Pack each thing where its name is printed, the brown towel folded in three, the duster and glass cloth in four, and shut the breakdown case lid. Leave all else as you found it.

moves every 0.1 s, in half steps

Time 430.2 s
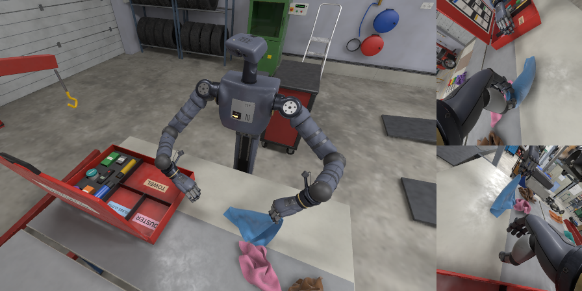C542 R469715397515599499584487447052t515513624i521580625m504580625r487581621l472583609e430689482 L566700360500600499600500496010t515467624i521442626m504441625r488439622l473436609e638675414

R493490497503530484500 L480470509493502502500t500497500i500505500m500505500r500506500l500505500
R491488495504530483500 L474464510492500504500t500497500i500505500m500505500r500506500l500505500
R491488495505530484500 L470456509491500505500t500496500i500506500m500505500r500506499l500505500
R494488495504530485500 L466450511489502504500t500496500i500506500m500505500r500506499l500505500
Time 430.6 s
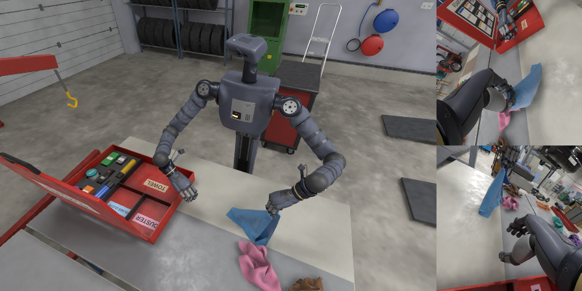C542 R467712396526596498567480429052t515513624i521580625m504580625r487581621l472583609e430691487 L560691362497600492600503495002t515464624i521447626m504446626r488446622l472443609e637674412

R494488495503530484500 L464450512488502506500t500496500i500506499m500505500r500506500l500505500
R493488497504532483500 L464450512488502506500t500495500i500505499m500506500l500505500
R493488497504532483500 L466450511486502504500t499495500i500504499m500506499r500504500l500505500
R494488495504530485500 L464448512486502504500t499494500l501504500
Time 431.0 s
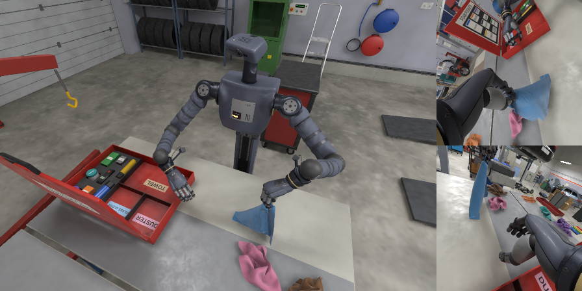C542 R466709394537592492545475415052t515513624i521580625m504580625r487581621l472583609e431694492 L552680364493598482600505493000t515462625i521452625m504450627r487452622l472449609e634673409

R494488495504530485500 L463450511488502506500t500492499
R494488495503530484500 L464450510488502506500t500491499
R494490498504530483500 L462452508488504506500t500492497i499503499m501505498l500501500
R494488498504530483500 L462456505489502504500t501487495i499505498m501507497
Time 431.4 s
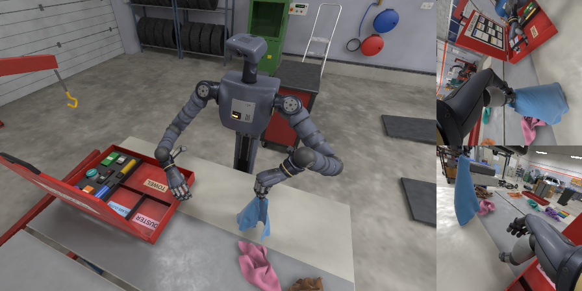C542 R465707393545588487525473407052t515513624i521580625m504580625r487581621l472583609e432696497 L545670365490596474599508491000t515460626i521453625m504449627r487453622l473451609e629671404

R495488496503530484500 L461460504489502504500t502480493i499508497m501509496
R495490496504530485500 L460462499489502504500t501479493
R494488495505530484500 L458466497489502504500
R494488495504530483500 L458468494491500505500
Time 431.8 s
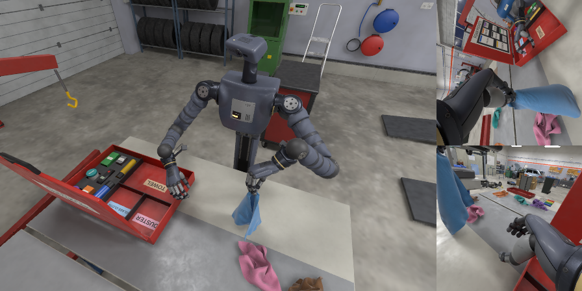C542 R464704392552583478499475403052t515513624i521580625m504580625r487581621l472583609e435699500 L536662365487593467599510488000t515460626i522453625m504449628r487453622l473451609e622669398

R494490498503530484500 L458468494491502505500
R497488497504530485500 L458468494489502504500
R495488496505532484500 L457470496490502502500
R495488496505532484500 L457468496490502502500
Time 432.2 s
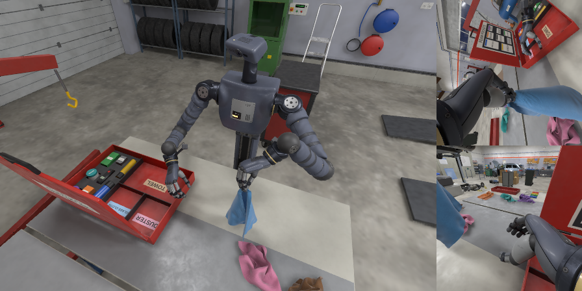C542 R463701391555576466471480406052t515513624i521580625m504580625r487581621l472583609e440703502 L525654363484590460598512486000t515459626i522453625m504449628r487453622l473451609e613666394

R495490496503530484500 L458468494489500504500
R497488497503530484500 L458468494491500505500
R496488499505530484500 L457470496491502505500
R495488496505530484500 L458468494489502504500
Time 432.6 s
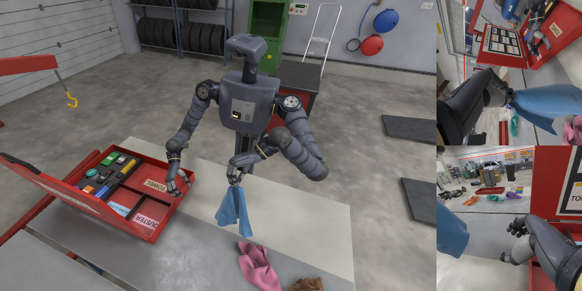C542 R462698390556570456448488415052t515513624i521580625m504580625r487581621l472583609e447707502 L516647362481586454598514484000t515459626i522453625m504449628r487453622l473451609e605663390

R497488495504530485500 L458470494490502502500
R497490497504530485500 L460470496492502504500
R497490497504526485500 L467474496492500504500
R498492496503522487500 L474480497493500502500
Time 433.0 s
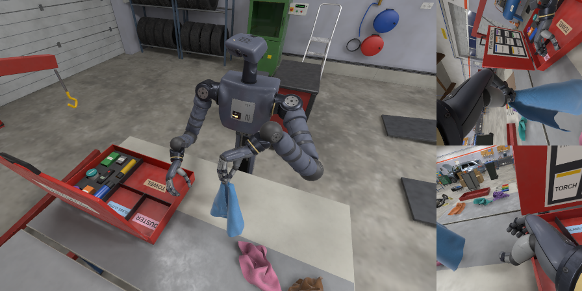C542 R461696388553565446431497428052t515513624i521580625m504580625r487581621l472583609e456710500 L508641361479583448597515483000t514459626i522453625m504448628r487453622l473451609e597659387

R500492497501516493500 L481486498496502502500
R500496500501510496500 L488492498
R500498500 L494496501499500502500
hold
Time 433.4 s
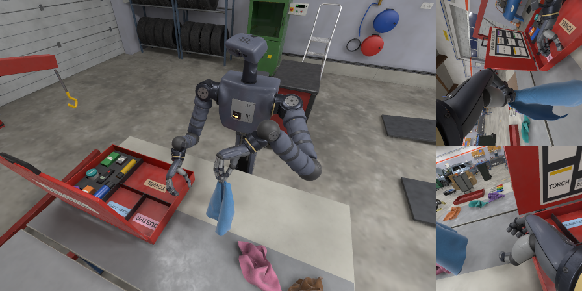C542 R461695388551564443426500433052t515513624i521580625m504580625r487581621l472583609e460712498 L505640360478582447597515482000t514459626i522453625m504448628r487453622l473451609e594658387

hold
hold
hold
hold
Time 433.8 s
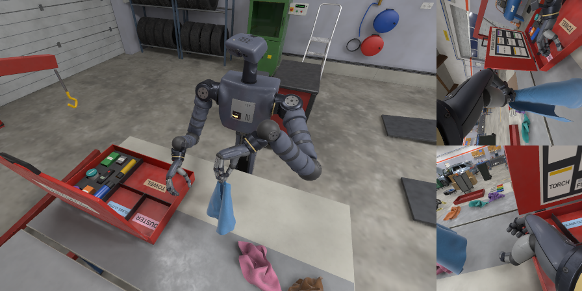C542 R461695388552564443426500433052t515513624i521580625m504580625r487581621l472583609e460712498 L505640360478582447597515482000t514459626i522453625m504448628r487453622l473451609e595658387

hold
hold
hold
hold
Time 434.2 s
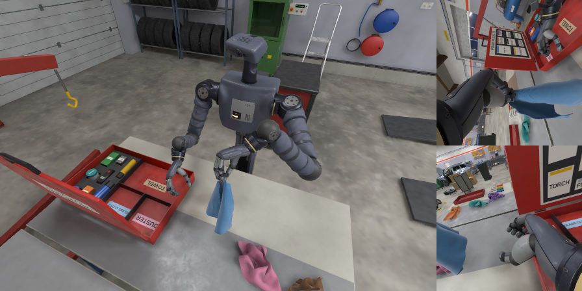C542 R461695388552564443426500433052t515513624i521580625m504580625r487581621l472583609e460712498 L505640360477582447597515482000t514459625i522453624m504448628r487453622l473451609e595658387

hold
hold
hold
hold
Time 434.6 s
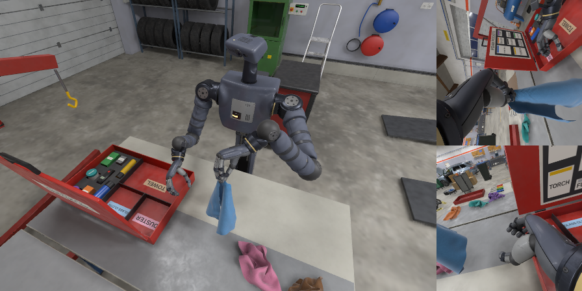C542 R461695388552564443426500433052t515513624i521580625m504580625r487581621l472583609e460712498 L505640360478582447597515482000t514459625i522453624m503448628r487453622l473451609e595658387

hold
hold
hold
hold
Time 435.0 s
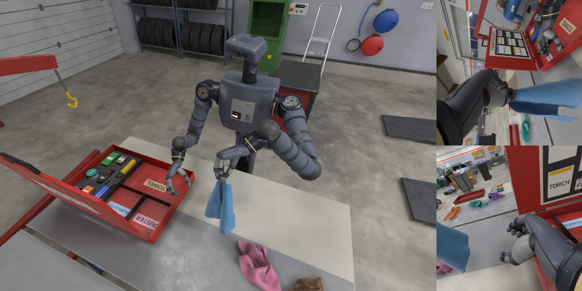C542 R461695388552564443426500433052t515513624i521580625m504580625r487581621l472583609e460712498 L505640360478582447597515482000t514458625i522453624m503448628r487453622l473451609e595658387

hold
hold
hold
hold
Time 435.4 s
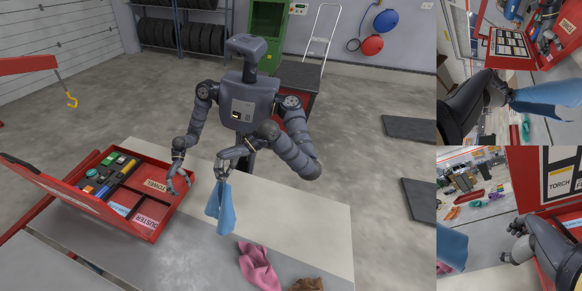C542 R461695388552564443426500433052t515513624i521580625m504580625r487581621l472583609e460712498 L505640360478582447597515482000t514458625i522453624m503448629r487453622l473451609e595658387

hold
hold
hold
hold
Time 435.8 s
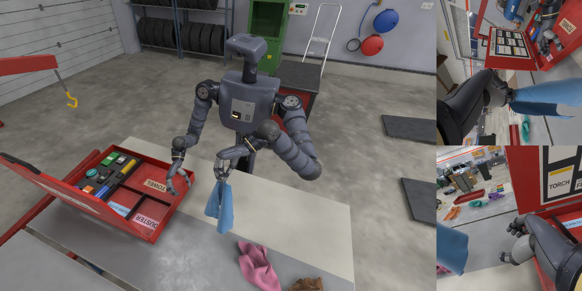C542 R461695388552564443426500433052t515513624i521580625m504580625r487581621l472583609e460712498 L505640360478582447597515482000t514458625i522453624m503448629r487453622l473451609e595658387

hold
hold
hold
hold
